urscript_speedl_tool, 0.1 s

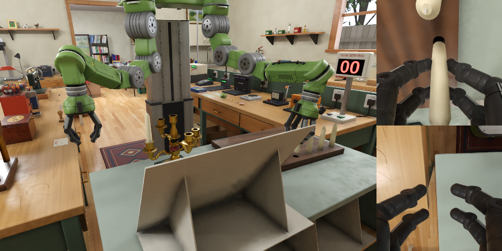R -356 291 722, 0 100 0, 89 0 45, 29, tips 18 -23 147, 18 22 147, -18 22 147, -18 -22 147. L 401 348 810, -23 97 -7, 29 0 -96, 13, tips 19 14 146, 18 -15 146, -18 -6 142, -18 6 142. Base. Camera 1321, -1 33 94, 100 2 0

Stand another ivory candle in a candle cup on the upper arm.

speedl(in_tool([-0.003, 0.001, 0.001, 0.00, 0.00, 0.00]), a=5) # right
rq_move(195) # right
set_thumb([0.000, 0.000, 0.000]) # right
set_index([0.000, 0.000, 0.000]) # right
set_middle([0.000, 0.000, 0.000]) # right
set_ring([0.000, 0.000, 0.000]) # right
speedl(in_tool([-0.052, -0.020, -0.006, 0.00, 0.00, 0.00]), a=5) # left
rq_move(255) # left
set_thumb([0.000, 0.000, 0.000]) # left
set_index([0.000, 0.000, 0.000]) # left
set_middle([0.000, 0.000, 0.000]) # left
set_ring([0.000, 0.000, 0.000]) # left
set_base([0.000, 0.000, 0.00])
